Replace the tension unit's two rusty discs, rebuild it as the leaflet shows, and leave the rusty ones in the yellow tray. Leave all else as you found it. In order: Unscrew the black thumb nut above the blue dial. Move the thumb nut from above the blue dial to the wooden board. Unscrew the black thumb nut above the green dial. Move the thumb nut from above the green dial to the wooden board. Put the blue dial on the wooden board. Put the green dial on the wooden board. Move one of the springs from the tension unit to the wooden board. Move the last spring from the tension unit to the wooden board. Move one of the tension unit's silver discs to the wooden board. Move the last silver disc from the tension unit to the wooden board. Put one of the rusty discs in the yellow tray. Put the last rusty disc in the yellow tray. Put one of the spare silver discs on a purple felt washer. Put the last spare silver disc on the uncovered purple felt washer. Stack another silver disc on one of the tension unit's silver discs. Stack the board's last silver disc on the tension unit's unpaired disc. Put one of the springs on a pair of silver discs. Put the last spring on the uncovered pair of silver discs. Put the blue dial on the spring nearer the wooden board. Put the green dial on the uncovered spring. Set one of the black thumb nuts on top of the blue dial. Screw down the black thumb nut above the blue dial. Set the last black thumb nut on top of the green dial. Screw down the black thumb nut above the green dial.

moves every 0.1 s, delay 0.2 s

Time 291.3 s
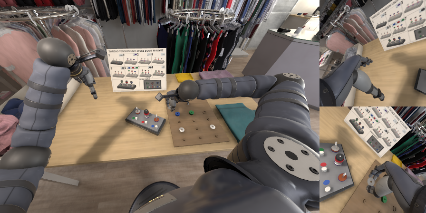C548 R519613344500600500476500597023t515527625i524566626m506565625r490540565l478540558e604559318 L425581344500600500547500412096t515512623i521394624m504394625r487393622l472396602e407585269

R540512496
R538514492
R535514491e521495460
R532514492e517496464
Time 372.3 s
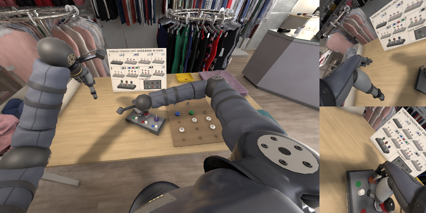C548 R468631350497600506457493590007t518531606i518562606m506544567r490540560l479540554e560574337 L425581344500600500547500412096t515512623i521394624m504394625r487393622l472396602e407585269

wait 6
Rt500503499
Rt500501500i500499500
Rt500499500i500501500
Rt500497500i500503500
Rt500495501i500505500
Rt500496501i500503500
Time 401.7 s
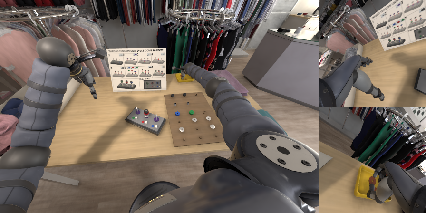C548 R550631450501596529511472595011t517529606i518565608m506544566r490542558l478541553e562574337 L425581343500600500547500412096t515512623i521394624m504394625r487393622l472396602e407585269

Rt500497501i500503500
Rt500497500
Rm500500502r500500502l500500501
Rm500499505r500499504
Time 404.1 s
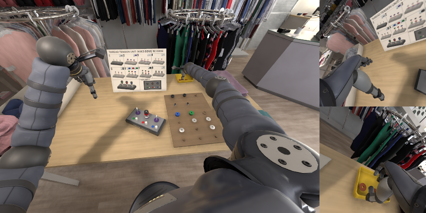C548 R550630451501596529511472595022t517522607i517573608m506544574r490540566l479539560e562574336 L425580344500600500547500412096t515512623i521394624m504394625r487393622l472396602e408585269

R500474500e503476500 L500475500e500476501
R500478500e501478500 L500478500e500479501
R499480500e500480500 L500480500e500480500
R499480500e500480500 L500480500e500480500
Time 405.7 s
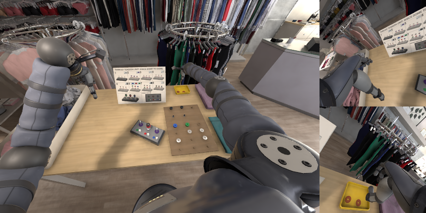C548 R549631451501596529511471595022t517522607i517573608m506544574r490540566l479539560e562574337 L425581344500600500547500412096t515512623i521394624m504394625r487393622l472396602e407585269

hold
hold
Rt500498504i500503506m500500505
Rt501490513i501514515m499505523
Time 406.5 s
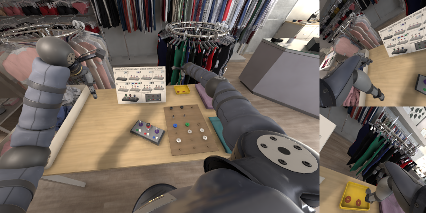C548 R549631451501596529511472595044t518510620i517589624m505550601r490540566l479539560e562574337 L425580343500600500547500412096t515512623i521394624m504394625r487393622l472396602e407585269

Rt497496499m501514500
Rm500505500
R500500499
R500500497
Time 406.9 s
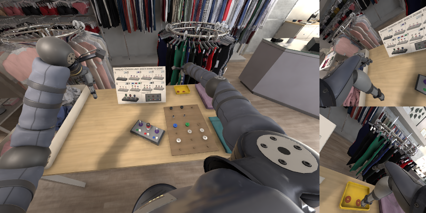C548 R549630451501596529511472595096t516488623i523604625m506604625r490540566l479539560e562574337 L425580343500600500547500412096t515512623i521394624m504394625r487393622l472396602e407585269

R500501493499499500500
R498502488t500505502i500497501m500498500r500500499l500500499
R497503482498498500500t500503501m500497500r501500500l500500499
R497505475497497499500t500503501i500498501m500499500
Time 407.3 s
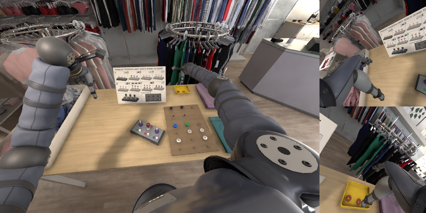C548 R549631449501596528510472595096t515488623i523606624m506606626r490540566l479539560e566573336 L425580343500600500547500412096t515512623i521394624m504394625r487393622l472396602e408585269

R498507469497497499500t500507502i500496501m500496500r500500498l500500498
R496508463496496500500t500504500i500496500r499500500l500500501
R494507459495496500500t500504500i500498500m500496500l500500501
R494507454494496500500i501502499m500496500r500500501
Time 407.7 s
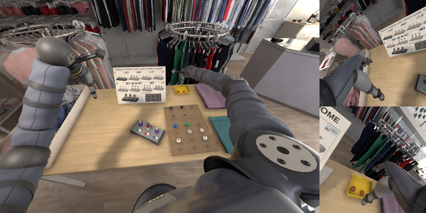C548 R548633439501597525506475597095t515493625i523601626m506603626r491540565l479539558e579572332 L425580343500600500547500412096t515512623i521394624m504394625r487393622l472396602e407585269

R493508451494495500500t500503500i501499498m500496500
R493508449494495500500t500504500i501497498m500496500e527491483
R493507448494495500500t500504500i500496498m500492500
R493507448494495500500t500503500m500495500
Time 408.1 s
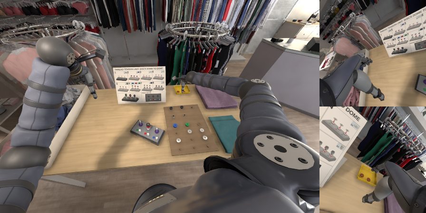C548 R546637419500598518500482598084t515497625i524596627m506597626r490540566l479539559e594570325 L425580343500600500547500412096t515512623i521394624m504394625r487393622l472396602e407585269

R494509449494495499500t500507500i500496500m500493500
R494509451494495499500t500509500i500495500
R495509451493495500500t500506500i500491500m500492500
R494509451493495500500i500495500m500495500
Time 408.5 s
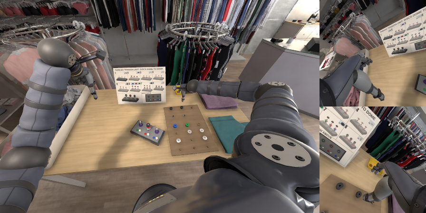C548 R543641396500599511493489599073t515503625i524591625m506590626r490540566l479539559e604568318 L425581343500600500547500412096t515512623i521394624m504394625r487393622l472396602e407585269

R492510451494495499500t500503500i500495500m500495500
R491511452496495499500i500495500m500495500
R492511453498496500500t500503500i500495500m500495500
R493512455t500503500i500496500m500496500
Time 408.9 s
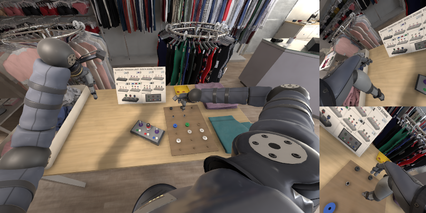C548 R540645374500600502485498599058t515509625i524583625m506583626r490540566l479539559e610566312 L425581343500600500547500412096t515512623i521394624m504394625r487393622l472396602e407585269

R493513455499498500500t500504500i500496500m501496500
R492512454499497500500t500504500
R491511454t500504500i500498500m500497500
R492511456500498500500t500505500i500499500
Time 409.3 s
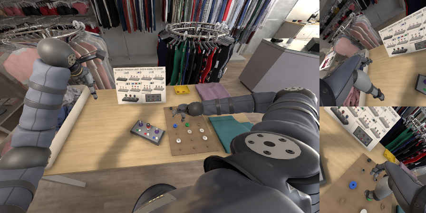C548 R537650353500600501481499598049t515513625i524577625m506577626r490540566l479539559e612567309 L425581343500600500547500412096t515512623i521394624m504394625r487393622l472396602e407585269

R494511459500498500500t500504499i500497499m500497499e497507503
R495510465499498500500t499503500i500499500m500499500
R495510472499498500500t500503500i500498500m500498500
R497512479t500499500i500501500m500500501
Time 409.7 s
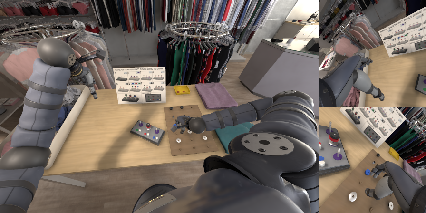C548 R534654333500600501478499598040t516519625i524574625m506574625r490540566l479539559e612570309 L425581343500600500547500412096t515512623i521394624m504394625r487393622l472396602e407585269

R499514486t499500500i500499500m500501500
R500515492t500499500i500500501m500501500
R501515495t500501500i500500501
R501512497
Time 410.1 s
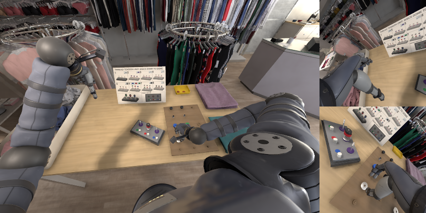C548 R532659324500600500476500597038t515520624i524573625m506573626r490540566l479539559e610574310 L425580343500600500547500412096t515512623i521394624m504394625r487393622l472396602e407585269

R501508499
R500504500i500500499
hold
R500500500
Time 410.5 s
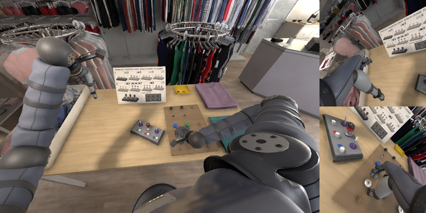C548 R533665322500600500476500597038t515520624i524573626m506573626r490540566l479539559e608577310 L425581343500600500547500412096t515512623i521394624m504394625r487393622l472396602e407585269

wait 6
R500501499
R500503499i500501500m500499500
R499505500t500505499i500499500m500497499r500500499l500500499
R499505500t500501500i500498500m500498500r500500501l500500501
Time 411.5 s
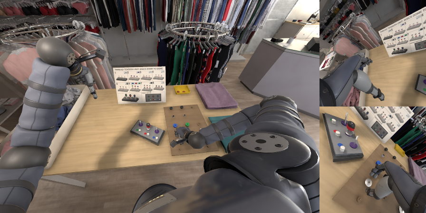C548 R533665322500600500476500597038t515520624i524573625m506573626r490540566l479539559e608577311 L425581343500600500547500412096t515512623i521394624m504394625r487393622l472396602e407585269

R500505500t500504500m500498500r500500499l501500500
R500505500t500499500m500500501r500500501l500500501
R500505499m500501500
R500504499
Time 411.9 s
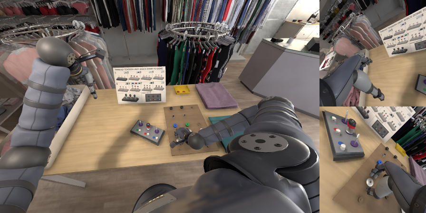C548 R532668322500600500476500597033t515524624i524572625m506571625r490540566l479539560e607578311 L425581343500600500547500412096t515512623i521394624m504394625r487393622l472396602e407585269

R500502500m500500499
hold
hold
hold
hold
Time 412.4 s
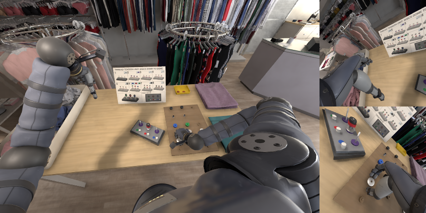C548 R532669322500600500476500597034t515522624i524572625m506571625r490540566l478539560e607579311 L425581343500600500547500412096t515512623i521394624m504394625r487393622l472396602e407585269

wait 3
Rt500502500i500498500m500498500
R501500500t500504500i500496500m500496500
Rt500501500i500500501m500500501r500500499l500500499
Rt500505500i500498500m500498500r500500498l500500498
Rt500499500i500499500m500499500r500500499l501500500
Rt500504499i500497499m500497499r500500499l501500499
Rt500504499i500497499m500497499r500500497l501500498
R500499500t500500501i500498500m500498500r500500501l500500501
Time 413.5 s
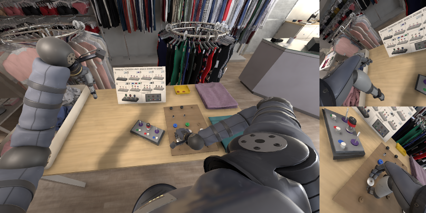C548 R533669322500600500476500597027t515526624i524568625m506568625r490540565l479539559e607579311 L425580343500600500547500412096t515512623i521394624m504394625r487393622l472396602e407585269

Rt500501501i500497501m500497501
Rt500499500i500501500m500501500l500500501
Rt501507498i499497499m500497499r500500498l500500498
Rt501506499r500500497
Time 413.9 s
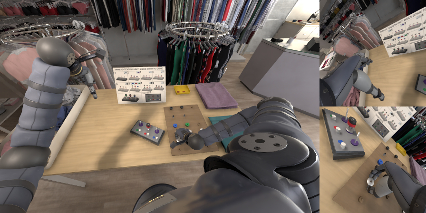C548 R533669322500600500476500597023t515527624i524566626m506565625r490540566l479539560e607579311 L425580343500600500547500412096t515512623i521394624m504394625r487393622l472396602e407585269

Rr500500497l501500497
Rr500500497
Rt500505499r500500497l500500498
Rr500500497l500500498
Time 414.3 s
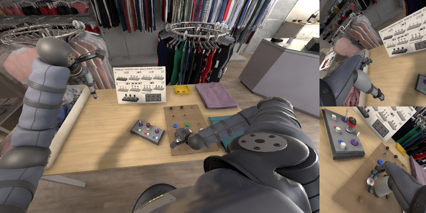C548 R533669322500600500476500597021t515529624i523566625m506564625r490540563l479539557e607579311 L425580343500600500547500412096t515512623i521394624m504394625r487393622l472396602e407585269

Ri500497500r500501498l500501498
Rt500506499r500501498
Rl500501499
Ri500496499m500497500r500501498l500501499
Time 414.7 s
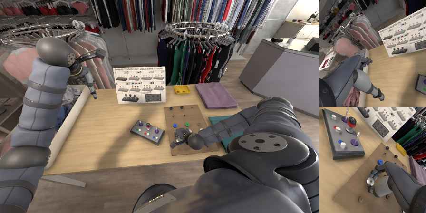C548 R533669322500600500476500597021t515529624i523566625m506564625r490541560l479540554e607579311 L425580343500600500547500412096t515512623i521394624m504394625r487393622l472396602e407585269

R500499500t500507499l500501499
R500497500
R500496500
R500497500i499496499m500496499
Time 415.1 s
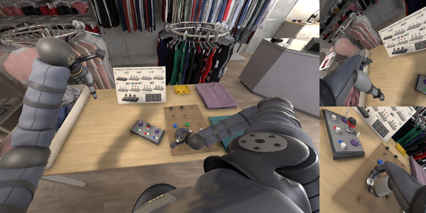C548 R533669322500600500476500597020t515530625i524565625m506564625r490542558l479541553e607579311 L425581343500600500547500412096t515512623i521394624m504394625r487393622l472396602e407585269

R500497500t501502499r499500501
R500497500t501500500i500498500m500498500l500499501
R500498500t500498500m500502500r500500502l500499502
Rt500495501i501502501m500504501r500499508l501498507
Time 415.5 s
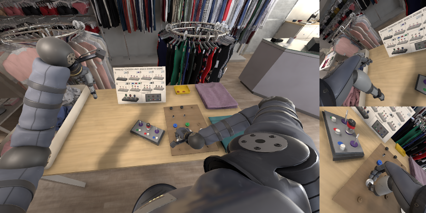C548 R533667322500600500476500597011t515535623i523562624m506560624r490542558l478541553e608578311 L425581343500600500547500412096t515512623i521394624m504394625r487393622l472396602e407585269

hold
hold
Ri500501500l500500501
hold
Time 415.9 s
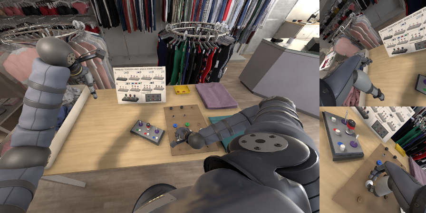C548 R533667323500600500476500597018t515531624i524563625m506564625r490541566l479539559e608578311 L425580343500600500547500412096t515512623i521394624m504394625r487393622l472396602e407585269

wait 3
R500497500
R501493500
R500489500
R499486501
R499484502
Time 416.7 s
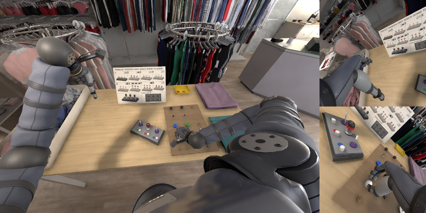C548 R533665323500600500476500597019t515530624i524564625m506564625r490541566l479539560e609577310 L425581343500600500547500412096t515512623i521394624m504394625r487393622l472396602e407585269

R500484502
R500487502
R500492502
R500496501
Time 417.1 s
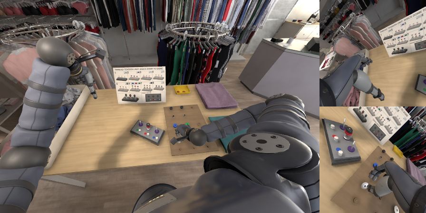C548 R533659323500600500476500597019t515530624i524564625m506564625r490541566l479539560e610574309 L425581343500600500547500412096t515512623i521394624m504394625r487393622l472396602e407585269

hold
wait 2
Rt499495501i499506502m500496497
Rt499483503i498518503m499485485
Rt500473502i495530501m499482469
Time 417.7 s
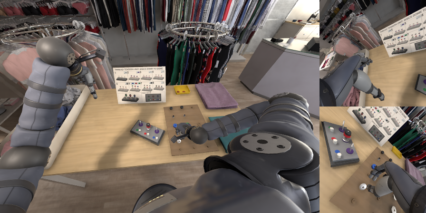C548 R533656324500600500476500597019t515530624i524564625m506564625r490541566l479539560e611572309 L425581343500600500547500412096t515512623i521394624m504394625r487393622l472396602e407585269

Rt500465498i493529498m500486459
Rt501475496i495519496m501495468
Rt500485496i496512496m501500484
Rm500500494
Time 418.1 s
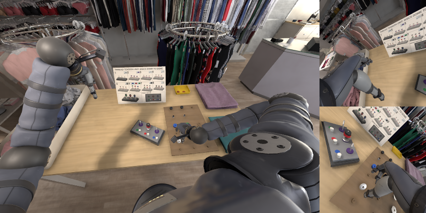C548 R533656324500600500476500597051t515502627i519594627m505544592r490541566l479539560e611572309 L425580343500600500547500412096t515512623i521394624m504394625r487393622l472396602e407585269

Ri499503499
Ri500501500
Rt501501501i500499501
R500500500501499500500i500499500
